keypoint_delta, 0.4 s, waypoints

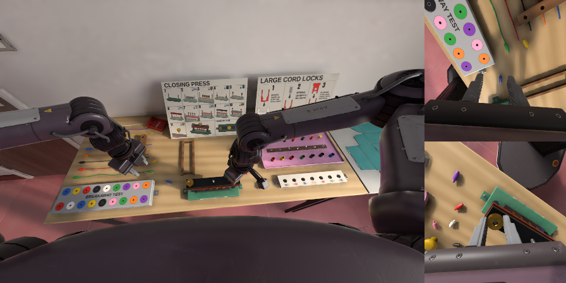R 96 565 203, 0 100 0, -74 0 -68, 28. L -280 535 232, 0 100 0, 40 0 92, 42. Base. Head -2 56. Camera 691, 0 83 55, 100 0 0

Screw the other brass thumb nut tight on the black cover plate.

R501500500521501495479501505 L500500500 B500500500 E499500
